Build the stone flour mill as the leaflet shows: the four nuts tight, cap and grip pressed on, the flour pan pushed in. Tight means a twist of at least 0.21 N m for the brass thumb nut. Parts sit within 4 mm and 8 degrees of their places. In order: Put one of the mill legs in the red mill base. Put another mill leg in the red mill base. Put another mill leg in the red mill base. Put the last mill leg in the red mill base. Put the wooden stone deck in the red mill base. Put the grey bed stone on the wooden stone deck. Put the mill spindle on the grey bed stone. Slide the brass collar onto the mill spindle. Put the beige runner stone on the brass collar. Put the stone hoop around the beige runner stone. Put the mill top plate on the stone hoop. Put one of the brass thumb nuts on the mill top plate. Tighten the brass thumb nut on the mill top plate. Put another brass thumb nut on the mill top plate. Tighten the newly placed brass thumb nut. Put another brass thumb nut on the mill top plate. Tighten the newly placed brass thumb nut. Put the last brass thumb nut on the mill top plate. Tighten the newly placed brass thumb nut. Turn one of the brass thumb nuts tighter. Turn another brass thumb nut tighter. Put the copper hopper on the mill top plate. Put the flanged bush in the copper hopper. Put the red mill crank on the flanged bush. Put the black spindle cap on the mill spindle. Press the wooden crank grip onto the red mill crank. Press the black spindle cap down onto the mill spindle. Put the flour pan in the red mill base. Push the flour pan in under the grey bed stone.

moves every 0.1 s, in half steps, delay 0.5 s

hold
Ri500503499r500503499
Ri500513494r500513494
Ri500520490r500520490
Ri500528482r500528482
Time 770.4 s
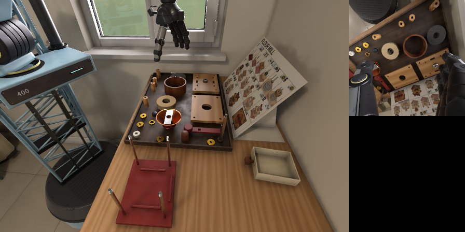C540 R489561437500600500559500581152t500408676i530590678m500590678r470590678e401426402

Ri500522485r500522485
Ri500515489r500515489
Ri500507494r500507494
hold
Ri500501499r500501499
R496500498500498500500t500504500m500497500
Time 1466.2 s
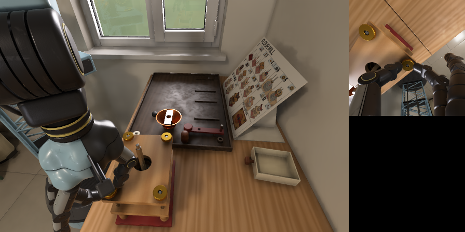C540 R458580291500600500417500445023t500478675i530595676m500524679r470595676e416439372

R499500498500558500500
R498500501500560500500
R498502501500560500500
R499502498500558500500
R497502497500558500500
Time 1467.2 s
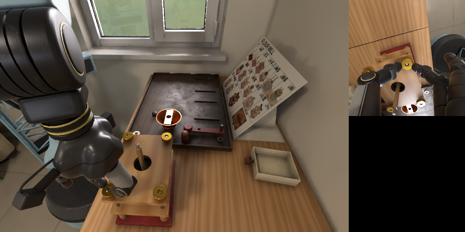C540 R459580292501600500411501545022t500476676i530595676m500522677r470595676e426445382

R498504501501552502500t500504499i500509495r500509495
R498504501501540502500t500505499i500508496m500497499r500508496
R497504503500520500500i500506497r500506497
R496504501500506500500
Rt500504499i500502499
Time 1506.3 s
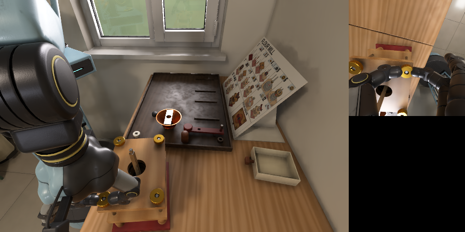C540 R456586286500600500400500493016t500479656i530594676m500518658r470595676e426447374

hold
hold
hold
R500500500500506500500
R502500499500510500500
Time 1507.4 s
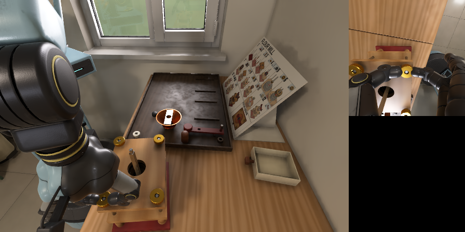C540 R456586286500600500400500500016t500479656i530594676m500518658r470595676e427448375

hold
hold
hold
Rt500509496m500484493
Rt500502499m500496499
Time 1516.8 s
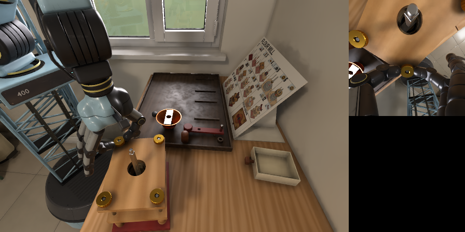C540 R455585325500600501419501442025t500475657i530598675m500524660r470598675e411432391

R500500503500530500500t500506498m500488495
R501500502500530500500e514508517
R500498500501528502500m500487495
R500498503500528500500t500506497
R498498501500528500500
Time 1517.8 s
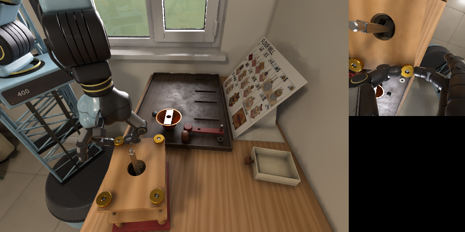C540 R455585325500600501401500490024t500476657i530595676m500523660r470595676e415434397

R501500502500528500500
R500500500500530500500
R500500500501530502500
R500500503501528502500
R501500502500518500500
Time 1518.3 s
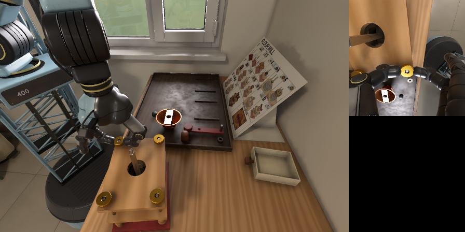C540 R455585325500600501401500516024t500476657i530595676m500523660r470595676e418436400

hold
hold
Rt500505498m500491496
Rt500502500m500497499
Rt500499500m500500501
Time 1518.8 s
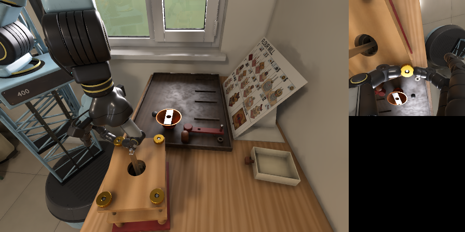C540 R455585325500600501409499540023t500476657i530595676m500523660r470595676e421438403

Rm500501500
Rt500499500
Rt500499499m500501499
Rt500497499m500502499
Rt500493500i500510495m500506500r500510495
Ri500519489m500505500r500517491
Rt500496501i500520488m500503500r500517490
Ri500519487r500516489
Ri500513491r500514489
Ri500508494
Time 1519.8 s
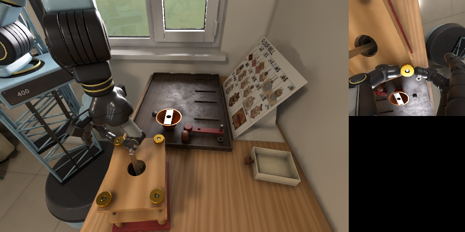C540 R455585325500600501409500541028t500474657i530595676m500525660r470595676e421438403

Ri500504497r500507495
Ri500501499
Ri500503497r500502499
R499500498500498500500i500502498
R499500498500486500500i500503498
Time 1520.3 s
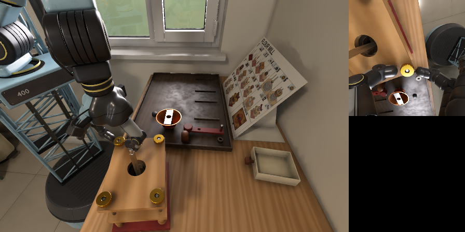C540 R455585325500600501409500541038t500468658i530620661m500530660r470617663e421438403

R500500500500472500500i500503497
R500498500500454500500i500502498
R500498500500440500500
R498500501500432500500
R498500501500432500500
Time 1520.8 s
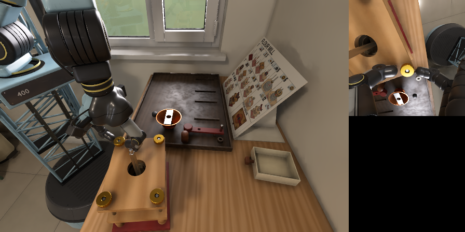C540 R455585325500600501409500541038t500468658i530623659m500530660r470625657e421438403

R498500501500432500500
R498500501500432500500
R500500500500432500500
R499498498500434500500
R500498500500446500500r500502498
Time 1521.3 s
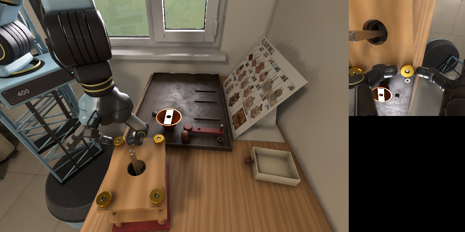C540 R455585325499600501400499499038t500468658i530625657m500530660r470623658e417435398

R500498500502462499500
R500500500500480500500
R500500500
R500500500500500500500
hold
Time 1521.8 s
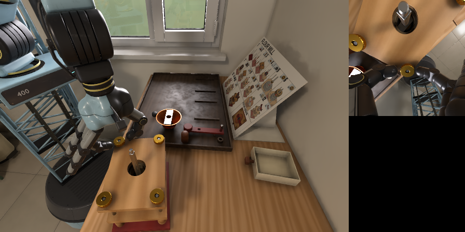C540 R455585325499600500419499442038t500468658i530625657m500530660r470623658e411432392

hold
Rt500502500m500498500r500502498
Rt500505500m500495500
R499500498
Rt500504500m500495500
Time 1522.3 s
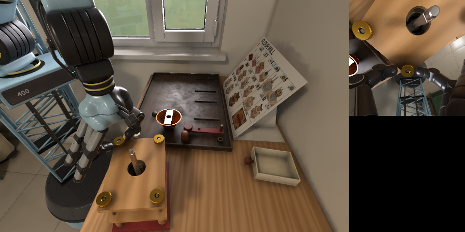C540 R455585325499600500431499428038t500468658i530625657m500530660r470623659e410431390

Rt500503500m500495500
Rt500503500m500499500
Rt500503500m500501500
Rt500499499m500497499
Rt500502498i500495504m500492497r500499500
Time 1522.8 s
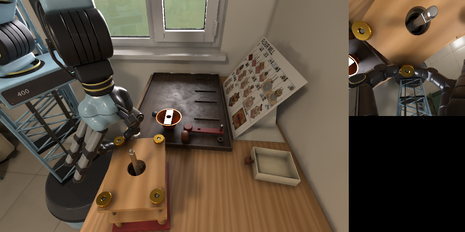C540 R455585325499600500431499428030t500472658i530625657m500526660r470622659e410431390

Rt500504497i500493506m500487494r500496503
Rt500506497i500493506m500487494r500493506
Rt500507497i500492506m500487494r500494505
Ri500492506m500488495r500495503
Ri500492506r500495503
Ri500492505r500497502
Ri500492505m500487495
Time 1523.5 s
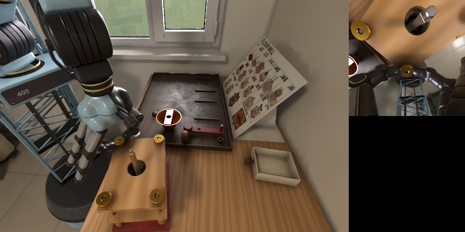C540 R455585325499600500431499428025t500474657i530620661m500522659r470616664e410431390

Ri500492505
Ri500492505
Ri500492504r500503498
hold
hold
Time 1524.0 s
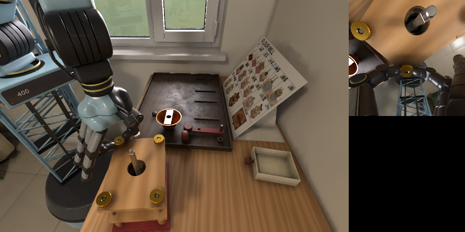C540 R455585325499600500431500428024t500475657i530609669m500522659r470604673e410431390

Ri500497501
hold
hold
hold
hold
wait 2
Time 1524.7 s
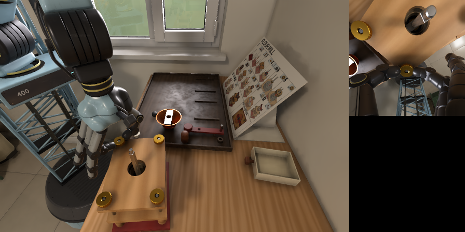C540 R455585325499600500431499428024t500475657i530595676m500522660r470606672e410431390

R502500499500510500500
R502500499500522500500
R502500499500530500500
R503500500500530500500
R501500502500530500500
R501500502500530500500
R501500502500528500500e512506518
R501500502500528500500
R501500502500530500500
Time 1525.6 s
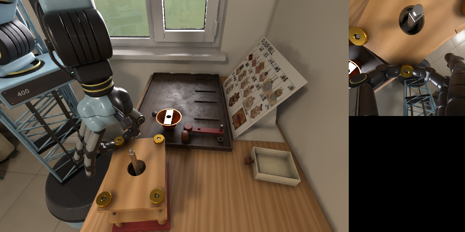C540 R455585325499600500422500438024t500475657i530595676m500522660r470606672e411432391

R501500502500530500500
R501500502498522501500
R501500502498514501500
R501500502500510500500
R500500500500498500500
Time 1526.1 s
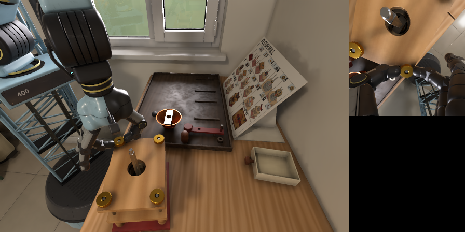C540 R455585325499600500409500459024t500475657i530595676m500522660r470606672e413433394

hold
hold
hold
hold
hold
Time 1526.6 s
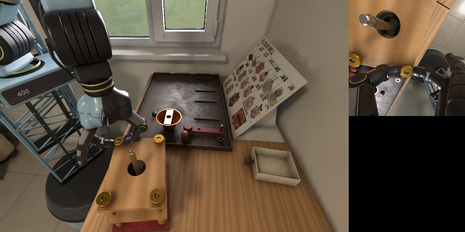C540 R455585325499600500403499476023t500475657i530595676m500522660r470606672e415434396

R498500501t500510496i500501499m500481490r500503498
Rt500513494i500501500m500476486
Rt500514494
Rt500515493i500499500m500475486
Rr500502499
Ri500499500
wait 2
R500500503500510500500
R500500503500516500500
R500500503500520500500
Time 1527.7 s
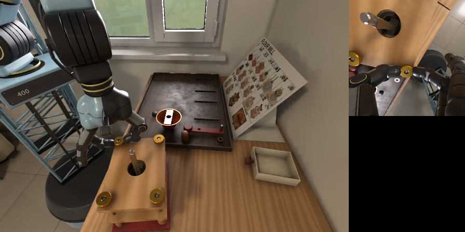C540 R455585325499600500404499473022t500475657i530594676m500521659r470607671e415434396

R501500502500520500500
R501500502500522500500
R501500502500522500500
R500500500500520500500
R500500500500520500500
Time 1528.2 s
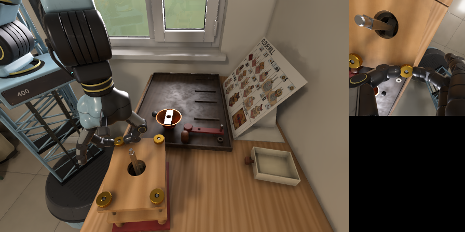C540 R455585325499600500402499480022t500475657i530595676m500521659r470608670e415434397

R500502500500522500500
R500502500498520501500
R500502500498512501500
R500502500500506500500
hold
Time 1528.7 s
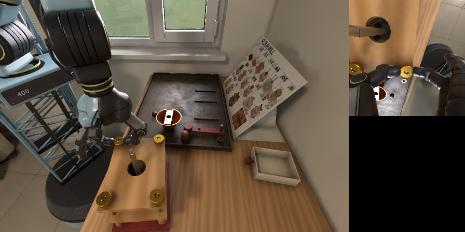C540 R455585325499600500400499497022t500475657i530595676m500521659r470608670e417435398

hold
R501502502500506500500
R501502502500510500500
R500500500500514500500
R500500500500514500500
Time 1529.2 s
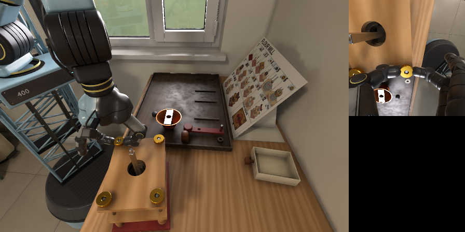C540 R455585325499600500400499508022t500475657i530595676m500521659r470608670e418436400

R500500500500514500500
R500500500500514500500
R500500500498514501500
R500500500498514501500
hold
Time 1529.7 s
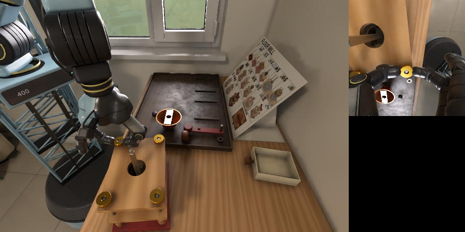C540 R455585325499600500401499514022t500475657i530595676m500521659r470608670e418436400

hold
R500500500500506500500
R500500500499512498500
R500500500499514498500
R500500500500514500500
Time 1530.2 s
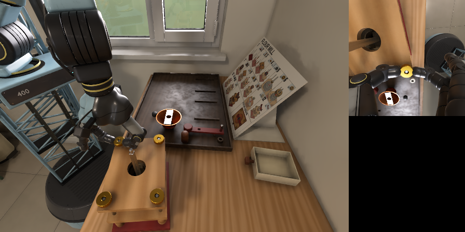C540 R455585325499600500403499525022t500475657i530595676m500521659r470608670e420437402

R500500500500514500500
R500500500500514500500
R500500500500514500500
R500502500500514500500
R500502500500510500500
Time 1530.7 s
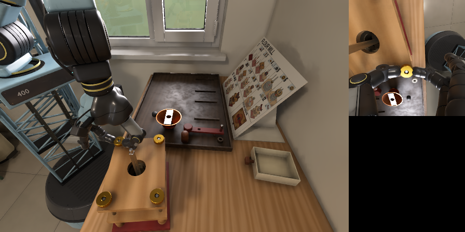C540 R455585325499600499405500531022t500475657i530595676m500521659r470608670e420437403

hold
hold
Rt500511495m500480490
Rt500504499m500493498
Rt500499500m500499500
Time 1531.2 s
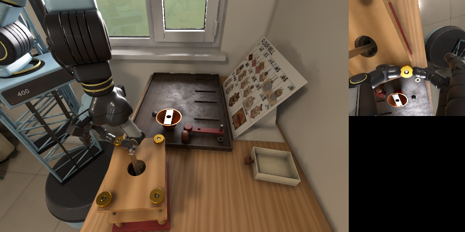C540 R455585325499600499409500540022t500475657i530595676m500521659r470608670e421438404

Rm500499500
Rt500499500m500500499
Rt500499500
Rt500498500i500502499m500502500r500501499
Rt500495500i500511495m500506500r500506496
Ri500520489r500510493
Ri500520488r500511492
Rt500498501i500516489
